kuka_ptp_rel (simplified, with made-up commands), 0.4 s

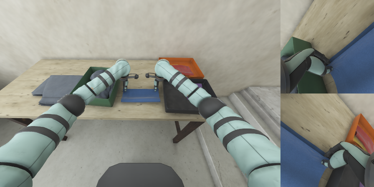R joints 69 25 -40 64 79 -110 84, 612 -109 829, -39 6 -92, 91 -15 -39, 0, tips 13 34 104, 18 46 105, 3 47 105. L joints 73 23 -45 61 79 -112 85, 612 103 830, -40 4 -92, -91 -16 39, 0, tips 13 -34 103, 17 -46 104, 3 -48 104. Torso joints 203. Base. Head 0 40. Camera 168 0 1322, 64 0 -77, 0 -100 0

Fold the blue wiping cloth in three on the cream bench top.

R: PTP_REL {A1 0.43, A2 -0.36, A3 -0.03, A4 -1.47, A5 -0.98, A6 1.41, A7 -1.32}
R: GRIP(0.0)
L: PTP_REL {A1 0.81, A2 -0.94, A3 -0.09, A4 -2.70, A5 -0.94, A6 1.61, A7 -1.78}
L: GRIP(0.0)
